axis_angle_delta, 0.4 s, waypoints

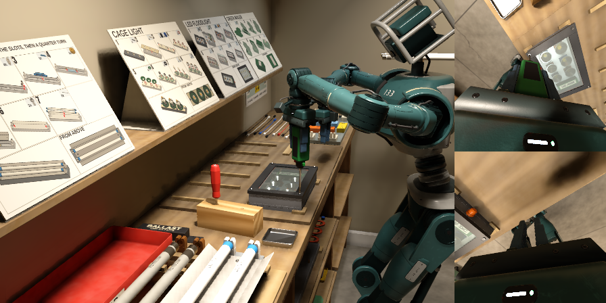R 312 -210 137, 1 1 -100, -50 -86 -1, 17. L 405 232 233, 1 1 -100, 58 -82 0, 42. Base. Camera 374 1756 675, 16 -94 -29, -99 -16 -2

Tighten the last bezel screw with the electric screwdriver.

right position: 0.1 0.0 0.0; rotation: -0.13 0.97 0.21 0.1
left position: 0.1 0.0 -0.8; rotation: -0.47 0.30 -0.83 0.2; gripper: 3.2
